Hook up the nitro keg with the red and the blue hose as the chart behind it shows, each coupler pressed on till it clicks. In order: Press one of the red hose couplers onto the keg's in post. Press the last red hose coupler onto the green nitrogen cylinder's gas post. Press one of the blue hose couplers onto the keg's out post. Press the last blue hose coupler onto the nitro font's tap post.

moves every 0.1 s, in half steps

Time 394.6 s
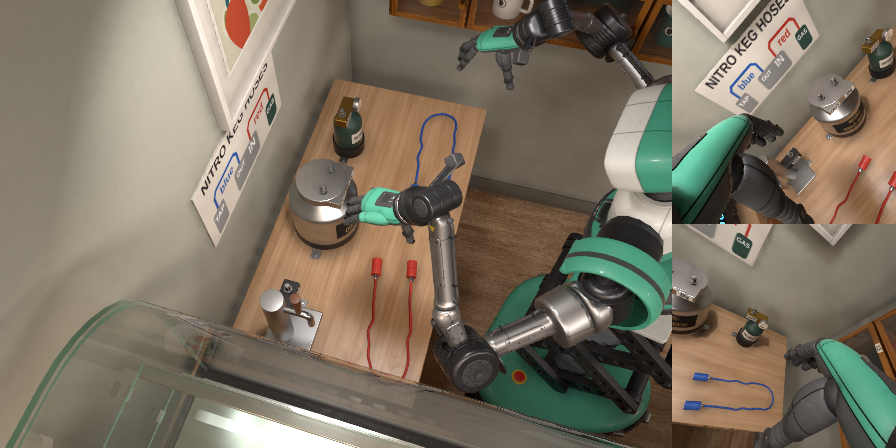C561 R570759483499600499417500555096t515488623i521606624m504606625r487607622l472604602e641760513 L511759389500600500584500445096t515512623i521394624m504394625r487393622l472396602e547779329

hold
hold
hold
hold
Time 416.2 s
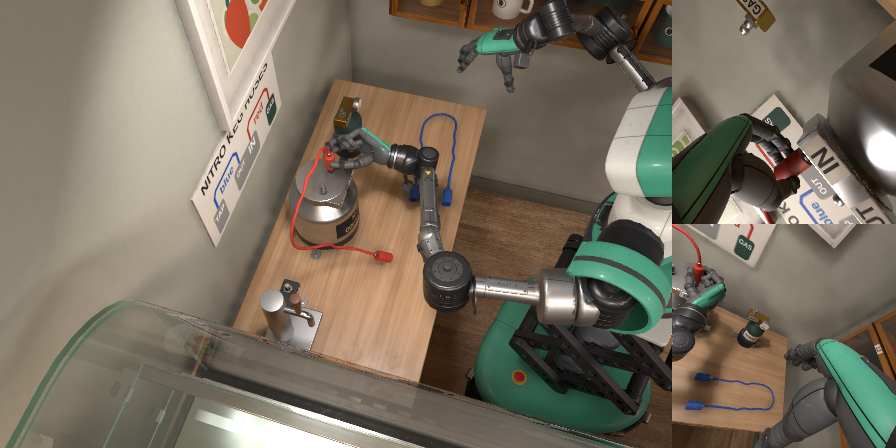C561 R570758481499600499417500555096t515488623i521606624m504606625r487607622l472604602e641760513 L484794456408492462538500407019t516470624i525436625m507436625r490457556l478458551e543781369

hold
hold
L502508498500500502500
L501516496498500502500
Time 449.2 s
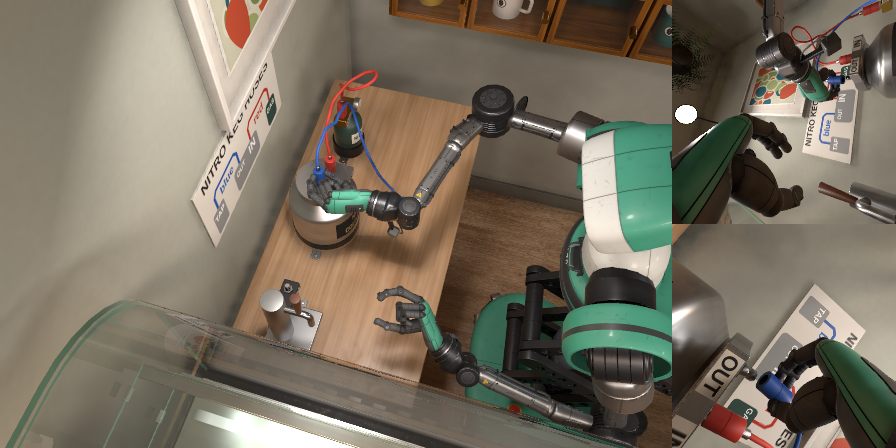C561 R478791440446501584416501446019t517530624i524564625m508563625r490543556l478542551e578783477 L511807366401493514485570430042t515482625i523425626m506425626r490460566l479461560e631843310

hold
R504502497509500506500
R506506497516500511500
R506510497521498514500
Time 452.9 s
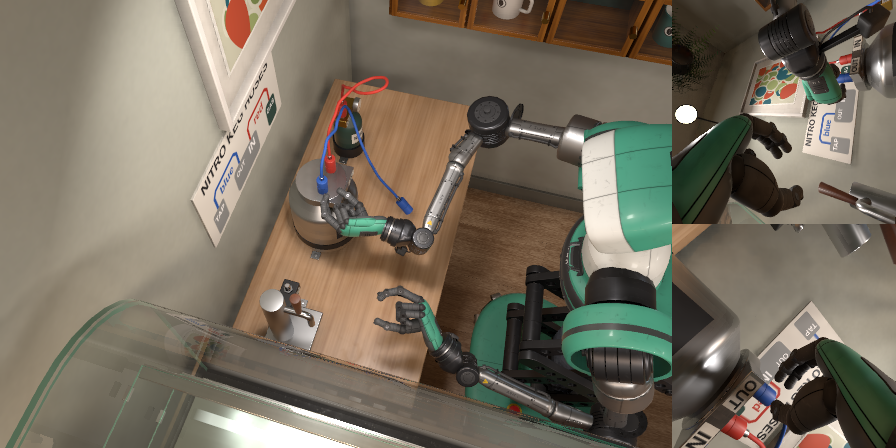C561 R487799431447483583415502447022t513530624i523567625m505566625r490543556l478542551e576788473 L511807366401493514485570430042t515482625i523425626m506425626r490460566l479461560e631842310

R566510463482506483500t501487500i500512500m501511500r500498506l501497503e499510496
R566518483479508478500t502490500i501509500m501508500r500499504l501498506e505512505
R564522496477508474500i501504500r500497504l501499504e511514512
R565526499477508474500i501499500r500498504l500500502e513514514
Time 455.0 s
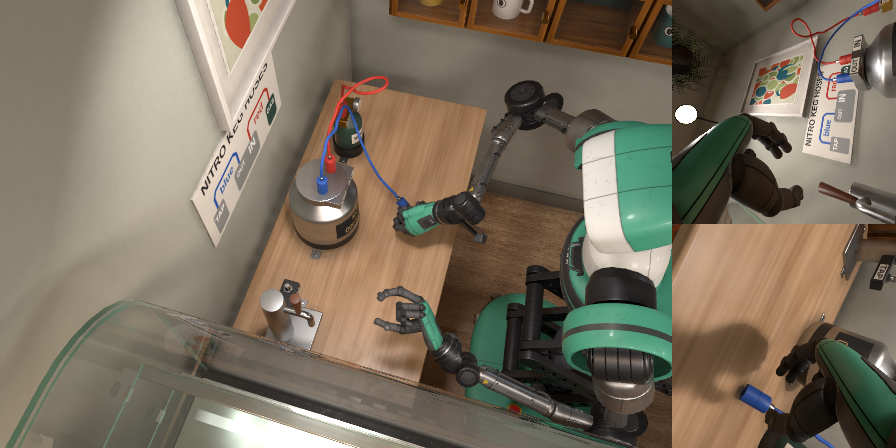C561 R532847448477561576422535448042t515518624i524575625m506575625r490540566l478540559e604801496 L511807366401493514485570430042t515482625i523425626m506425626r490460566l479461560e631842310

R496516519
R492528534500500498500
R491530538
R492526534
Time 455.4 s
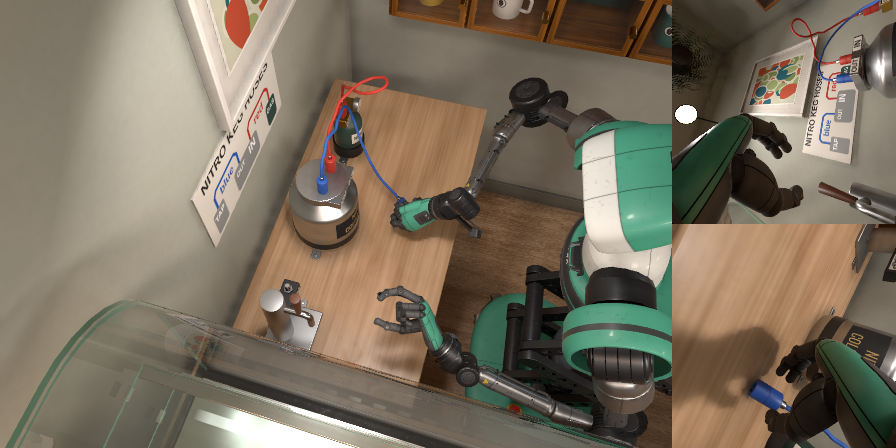C561 R530852455477561576422536448042t515518624i524575625m506575625r490540566l478540559e608801498 L511807366401493514485570430042t515482625i523425626m506425626r490460566l479461560e631842310

R494522530
R495518525
R495510515
hold
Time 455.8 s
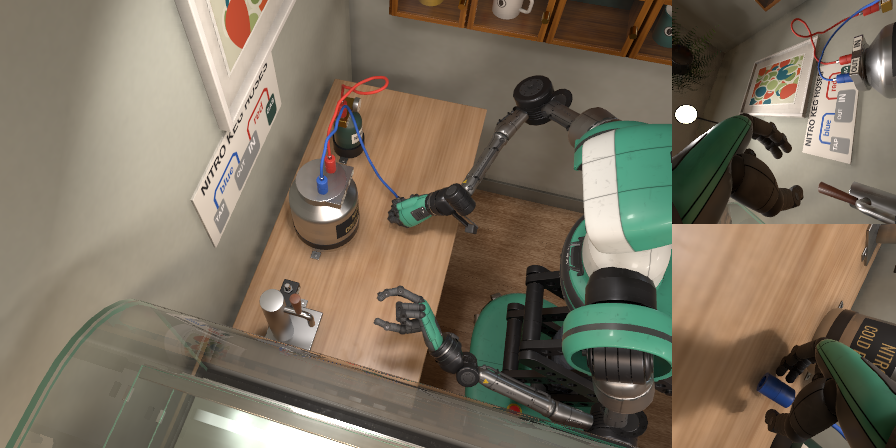C561 R529856459477561576423536448042t515518624i524575625m506575625r490540566l478540559e610801500 L511807366401493514485570430042t515482625i523425626m506425626r490460566l479461560e631842310

R500500500
Rt500502501i500498500m500497500
Rt500504501i500495500m500495500
Rt500504500m500495500
Rt500505500i500495500m500495500
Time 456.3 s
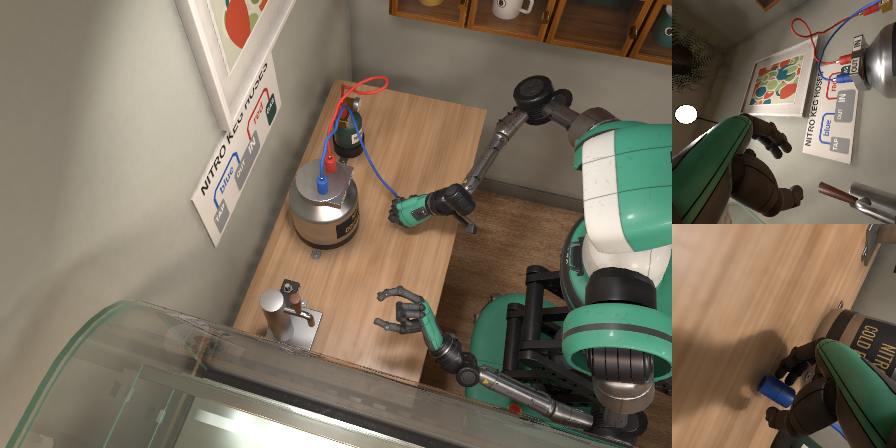C561 R529856459477561576423535448034t515522624i524571625m506570625r490540566l478540559e611801500 L511807366401493514485570430042t515482625i523425626m506425626r490460566l479461560e631842310

Rt500505500i500495500m500495500
Rt500504500i500495500m500495500
Rt500505500i500495500m501495500
Rt500505500i500495500m501495500
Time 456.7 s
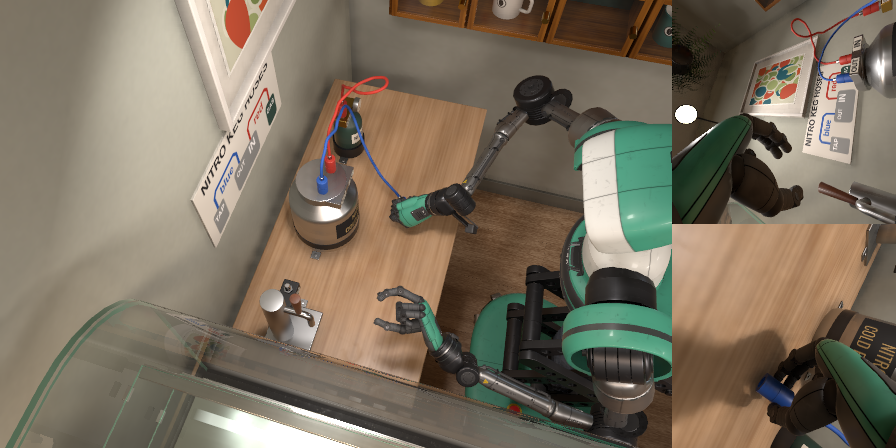C561 R529856459477561576423535448024t515527625i524565625m506565626r490540566l478540559e611801500 L511807366401493514485570430042t515482625i523425626m506425626r490460566l479461560e631842310

R500496500t500500499i499500500m500495500
R500478500t501509498i499496499m499496498e497486505
R500458500t502524492i498489497m499490495r500500497l501500498
R500452500t504538484i498482493m499484491
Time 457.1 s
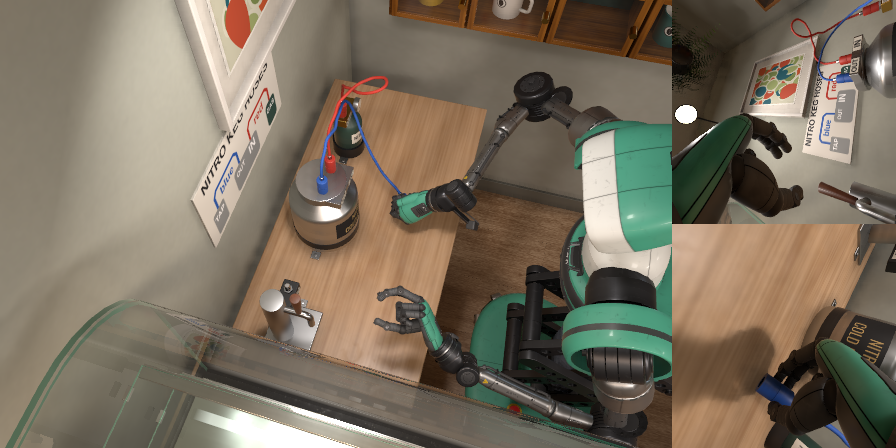C561 R529850459477561576423535448020t516529624i523564625m506563625r490540564l479540558e610798500 L511807366401493514485570430042t515482625i523425626m506425626r490460566l479461560e631842310

R500458498t504539482i498481493m499482491r500500497l501501497
R500474498i497480492m499481490r500500497
R500490500t504538482r500500497l500500498
Rr500500497l500500498
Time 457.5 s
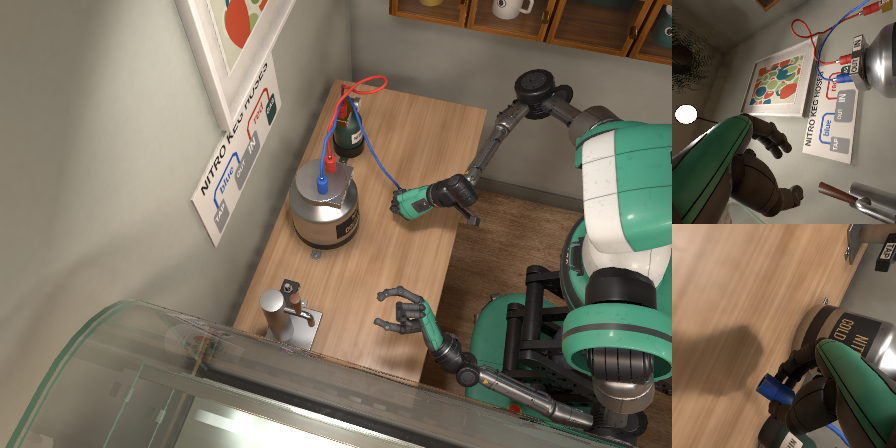C561 R529845459477561576423535448019t515529624i523564625m505563625r490540561l479540555e610797501 L511807366401493514485570430042t515482625i523425626m506425626r490460566l479461560e631842310

Rr500500497l500500498
hold
R499496496500498500500r500501497l500501498
R490484482498490502500
R479470463499482506500
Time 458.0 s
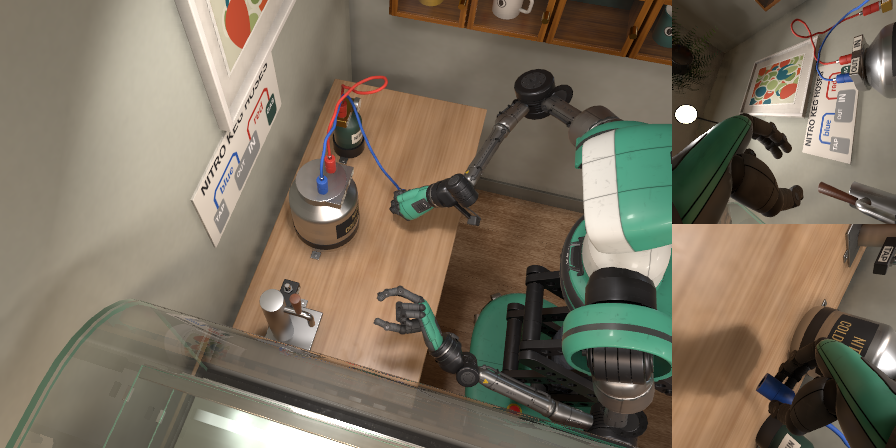C561 R528844457474562575424535445019t515530624i522564625m505563625r490541557l478541552e609797501 L511807366401493514485570430042t515482625i523425626m506425626r490460566l479461560e631842310

R467458447500474510500r499501499l500501498
R461450436501470514500
R454450432501468516500e466490484
R450454430501468516500r500502499
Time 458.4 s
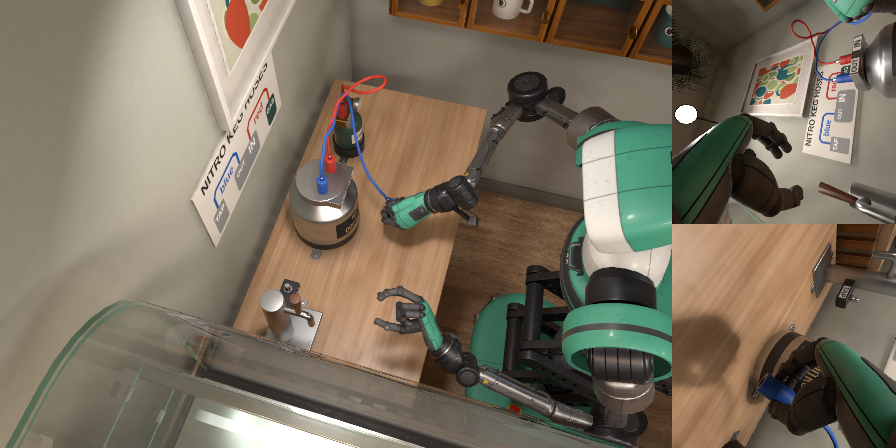C561 R519834444454558567434528430019t515530624i522564625m505563625r490542556l478542551e603795498 L511807366401493514485570430042t515482625i523425626m506425626r490460566l479461560e631842310

R446458431500468518500
R442462432500468520500
R440466434500470522500
R439470437500472522500
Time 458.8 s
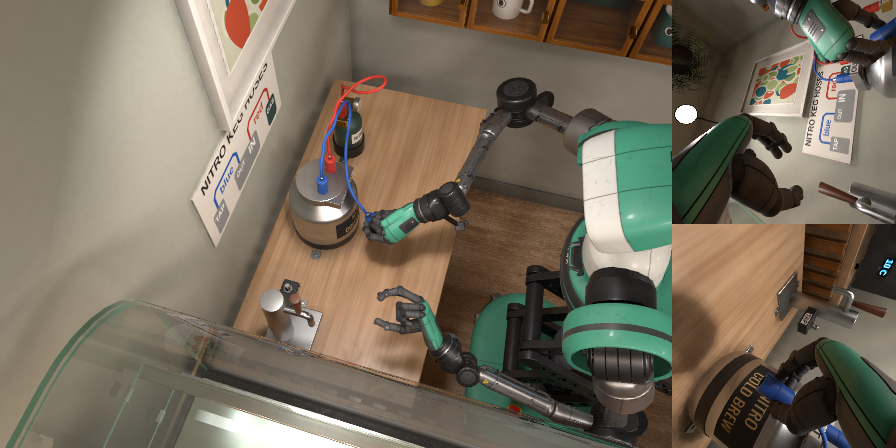C561 R506826429432550555448520417019t515530624i522564625m505563625r490543556l478542551e596796493 L511807366401493514486570430042t515482625i523425626m506425626r490460566l479461560e631842310

R435476437501472524500
R429482439499474527500t503538483i498479492e470508469
R427490439499474529500e468512463
R425492437498476529500e469520457
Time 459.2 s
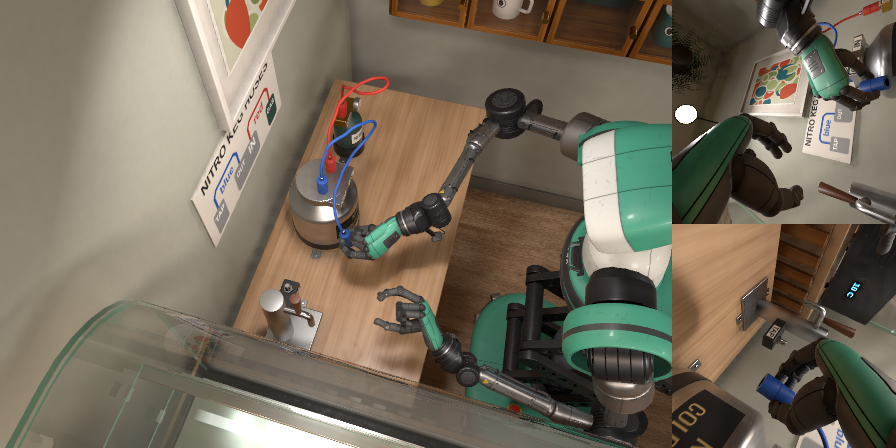C561 R490821415415535540461512409019t515529624i522564625m505563625r490543556l478542551e589797486 L511807366401493514486570430042t515482625i523425626m506425626r490460566l479461560e631842310

R425496437498476529500
R424494435498476531500
R422494434498476531500
R422496436499478529500
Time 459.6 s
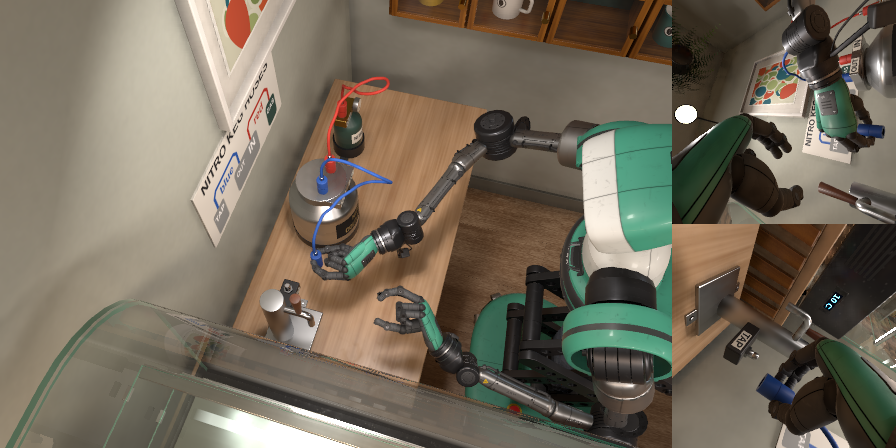C561 R473818400404516525476504403019t515529624i522564625m505563625r490543556l478542551e582804473 L511807366401493514486570430042t515482625i523425626m506425626r490460566l479461560e631842310

R429502449499480525500
R440508463500484520500t502538482m500481491
R451516481500490512500
R462522493499494506500
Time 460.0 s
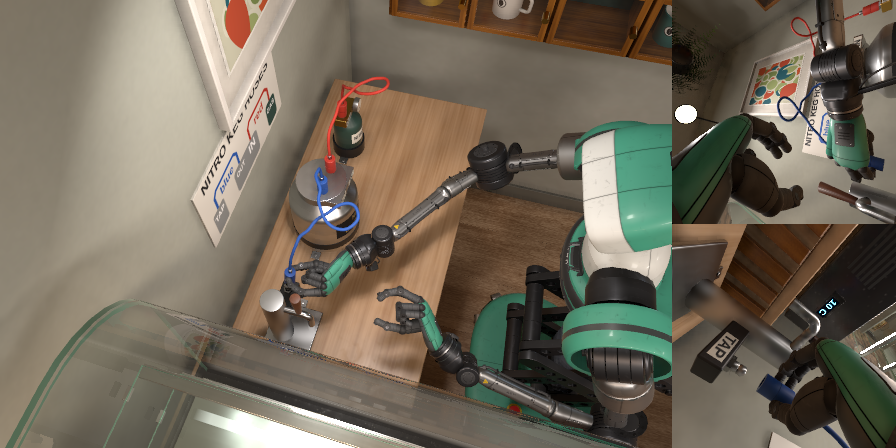C561 R459818390401502514486501401019t514529624i522564625m504563625r490543556l478542551e579811457 L511807366401493514486570430042t515482625i523425626m506425626r490460566l479461560e631842310

R478518500
R494508501500500500500
hold
hold
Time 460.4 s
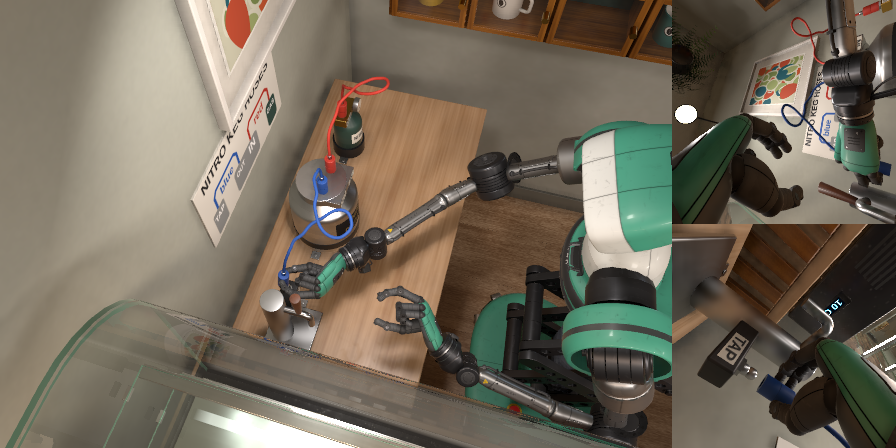C561 R456821390401501513487500401019t514529624i522564625m504563625r490543556l478542551e579813453 L511807366401493514485570430042t515482625i523425626m506425626r490460566l479461560e631842310

hold
hold
hold
R502502500498500492500
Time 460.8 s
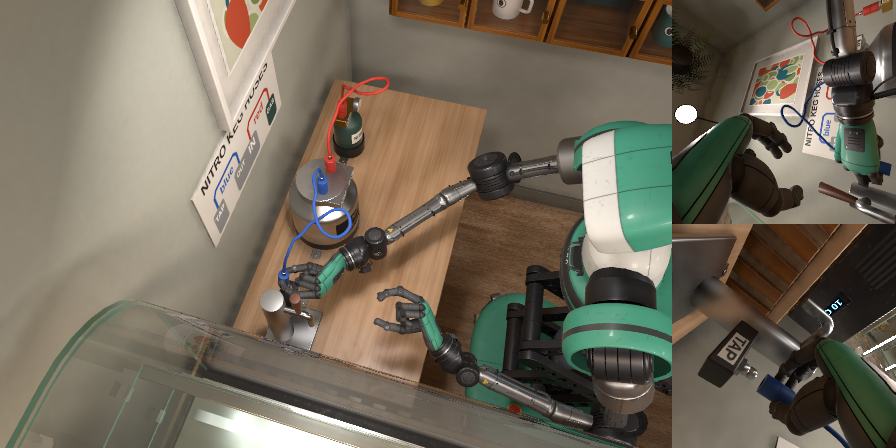C561 R456821390401501513487500401019t514529624i522564625m504563625r490543556l478542551e579813453 L511807366401493514485570430042t515482625i523425626m506425626r490460566l479461560e631842310

R504504499497500484500
R504502501498500480500
R502506502499500482500
R501510504500500488500
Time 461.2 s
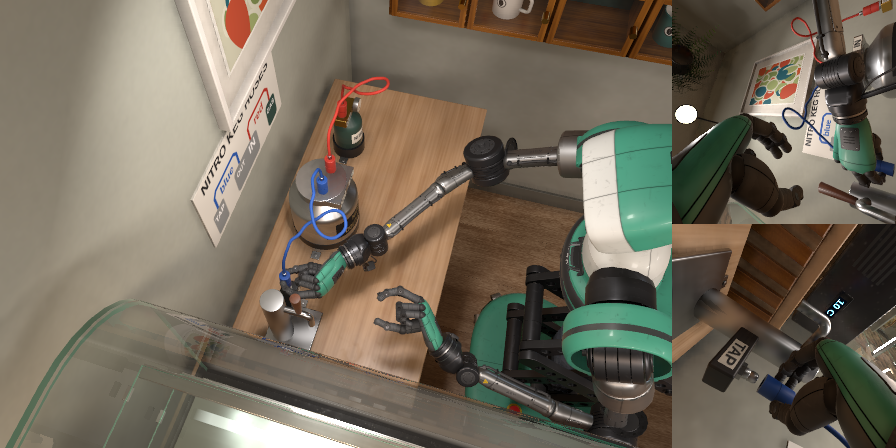C561 R457822390402513513487500401019t514529624i522564625m504563625r490543556l478542551e575804458 L511807366401493514485570430042t515482625i523425626m506425626r490460566l479461560e631842310

R502516502t502537483
R502514500
R501512496
R500506498
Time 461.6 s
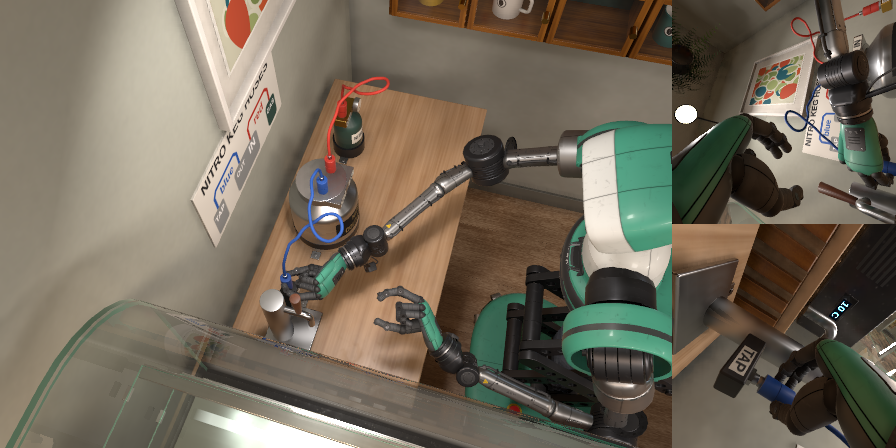C561 R457825390402515513487500401019t514529624i522564625m504563625r490543556l478542551e576804457 L511807366401493514486570430042t515482625i523425626m506425626r490460566l479461560e631842310

hold
hold
R498510500
R496520501500500498500
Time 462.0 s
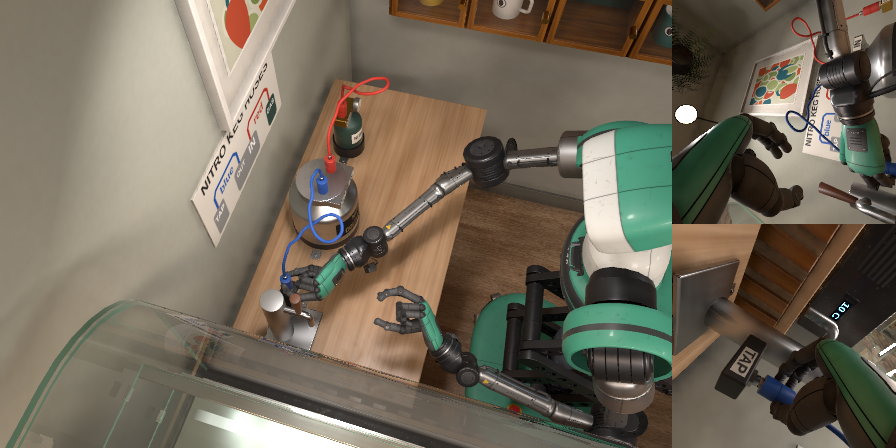C561 R457826390402515513487500401019t513530624i522563625m504563625r490543556l478542551e576805457 L511807366401493514485570430042t515482625i523425626m506425626r490460566l479461560e631842310

R498528502
R496532503
R497538505
R495544507t509537483m502478489
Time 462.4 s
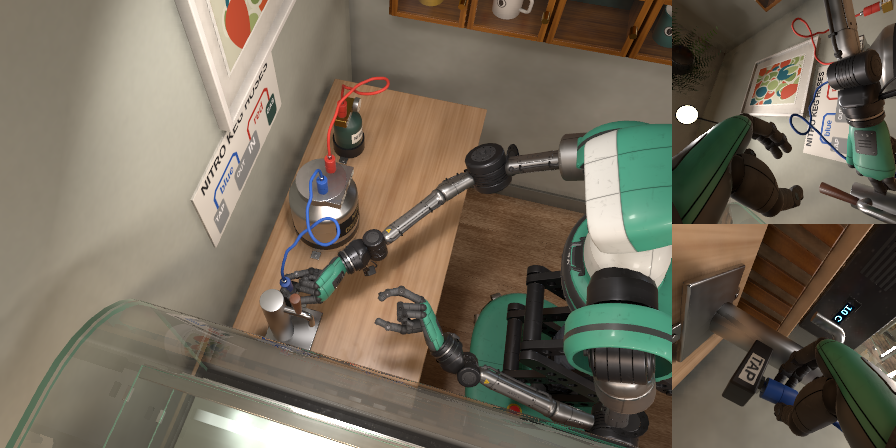C561 R457829390402515512488500401018t507530623i522563625m503564626r490543556l478542551e577808454 L512807366401493514485570430042t515482625i523425626m506425626r490460566l479461560e631842310

R495540507t512538483i499481493m502479490
hold
R495518507
R497508505
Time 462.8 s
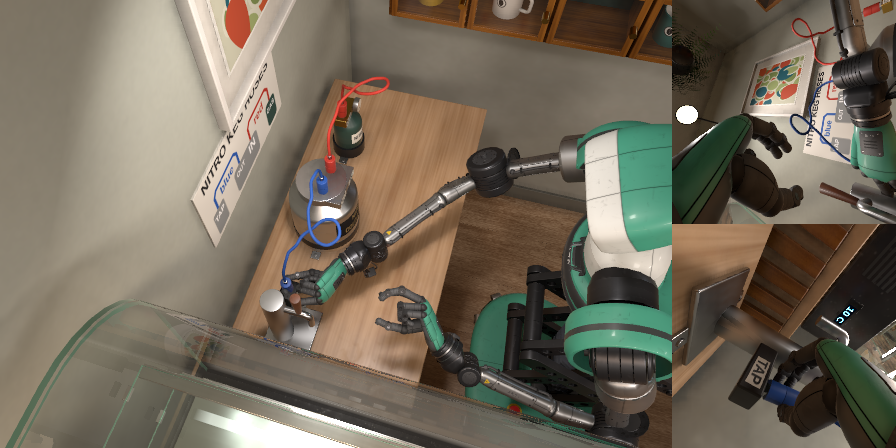C561 R457831390402515512488499401018t504530623i523562625m505564626r490543556l478542551e577810453 L512807366401493514485570430042t515482625i523425626m506425626r490460566l479461560e631842310

R496500503
R498492502
hold
hold
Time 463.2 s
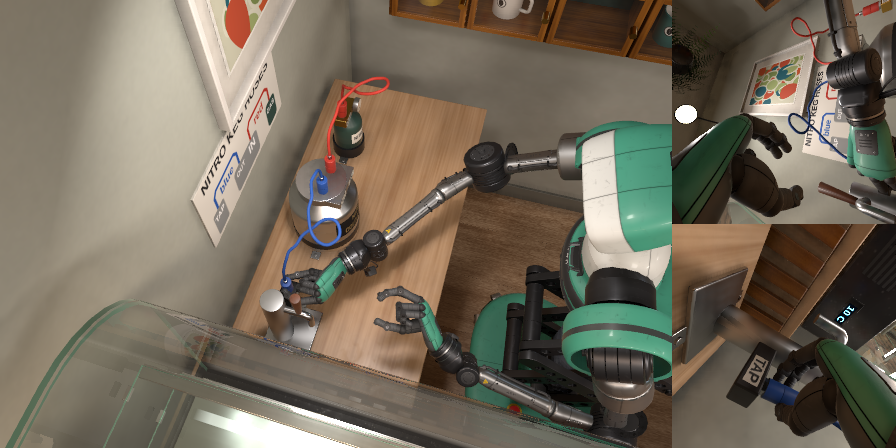C561 R457830390402516513487500401018t507530623i524562625m506564626r490543556l478542551e576807455 L511807366401493514486570430042t515482625i523425626m506425626r490460566l479461560e631842310

R498496502t511538482
hold
Rt507529489i497486495m500484493
Rt502510497i499495498m500494498
R504498499t500499500i500501500m499500500
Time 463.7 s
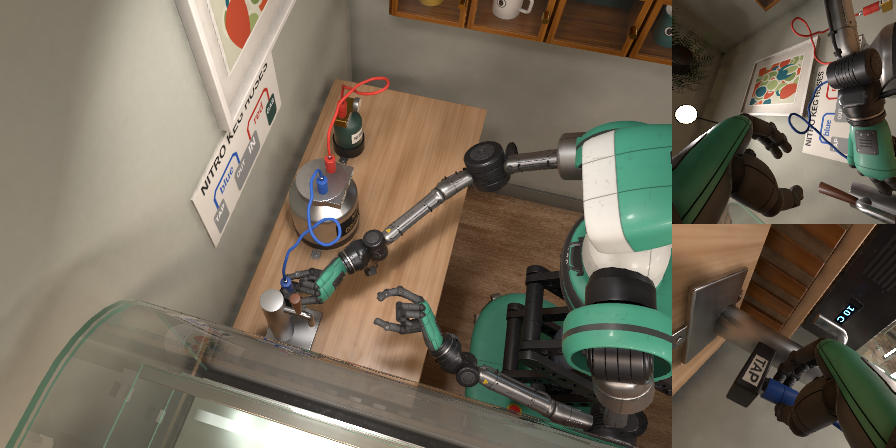C561 R457830390402516513487500401019t507529623i524563625m506564626r490543556l478542551e576807455 L511807366401493514485570430042t515482625i523425626m506425626r490460566l479461560e631842310

R528494497t500499500m499501500
R558492495t500499500i500501500m500502500
R588490501t500498500i500502500m500503500
R602488511t504493501i500508500m500508500r500499502l500499501e540508578
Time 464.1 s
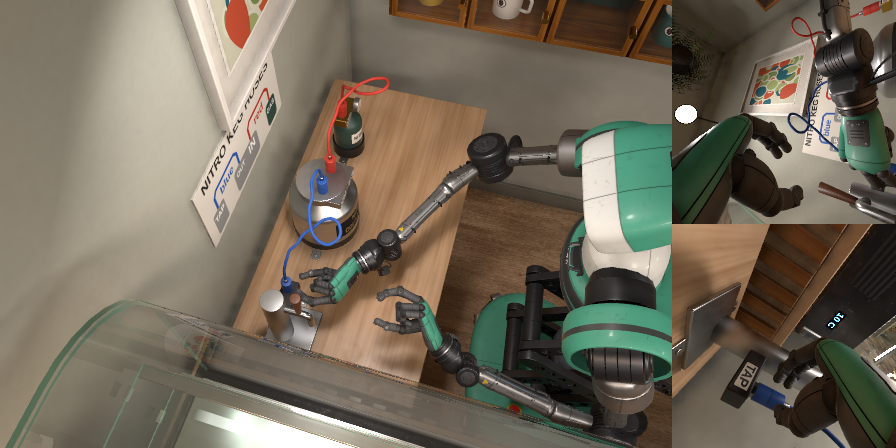C561 R468828390402516513487501401023t507528623i524565625m506567626r490543556l478542551e580809464 L511807366401493514485570430042t515482625i523425626m506425626r490460566l479461560e631842310

R605488524t506490501i500510500m500509499r500498506l501498505e549504582
R599488536t506492501r500498504l501497505e554500577
R583490537t504496500r500498506l501498506e549498564
R563492529m501501500r500499505l500500503e540500547
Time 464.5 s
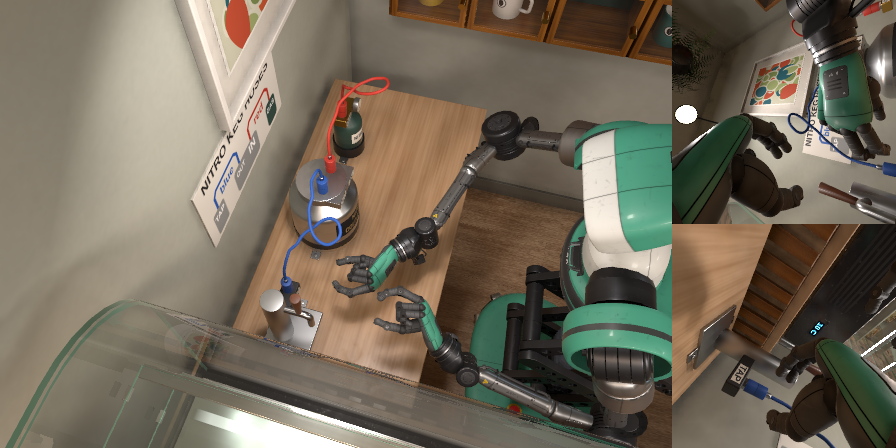C561 R489826396402516512487500401041t514519624i524575625m506575625r490541561l479539556e591809480 L511807366401493514485570430042t515482625i523425626m506425626r490460566l479461560e631842310

R534496516r500499505l500500503e523500524
R511498506r500500502e508500509
Rr500500501
Rl500500501
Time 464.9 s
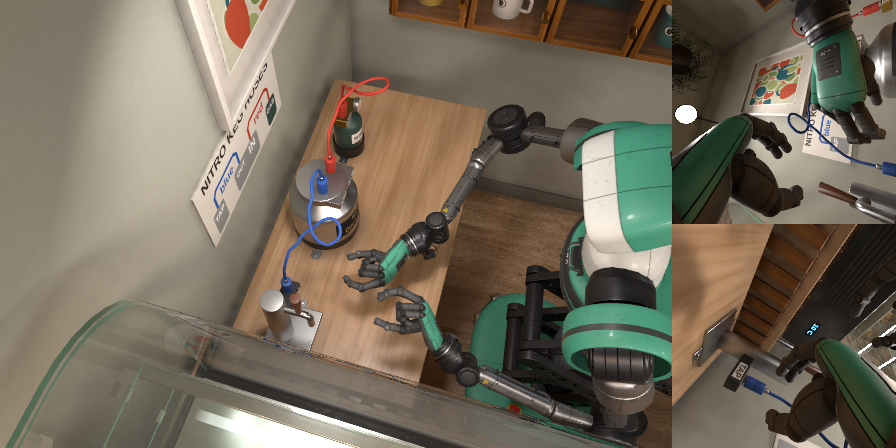C561 R493825398402516513487501401042t514519624i524575625m507576625r490540566l478539559e594809484 L511807366401493514486570430042t515482625i523425626m506425626r490460566l479461560e631843310

hold
hold
hold
hold
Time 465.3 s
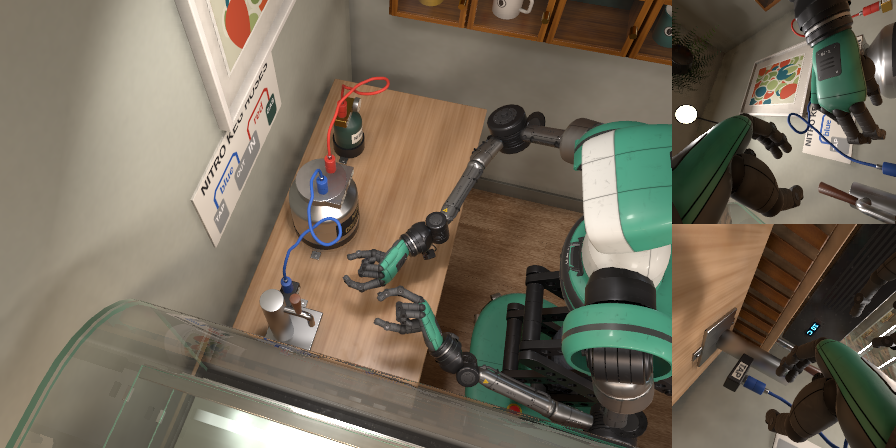C561 R493825398402516513487500401042t514519624i524575625m507576625r490540566l478539559e594809484 L511807366401493514485570430042t515482625i523425626m506425626r490460566l479461560e631843310

hold
hold
hold
hold
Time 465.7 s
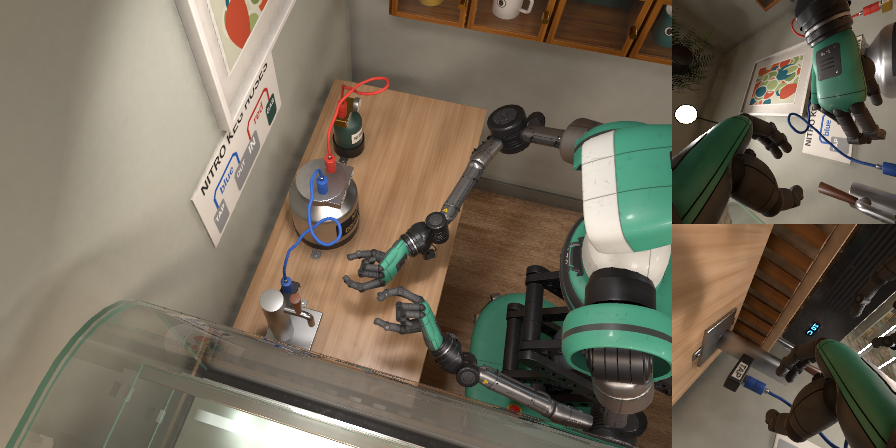C561 R493825398402516513487500401042t514519624i524575625m507576625r490540566l478539559e594809484 L511807366401493514485570430042t515482625i523425626m506425626r490460566l479461560e631843310

done
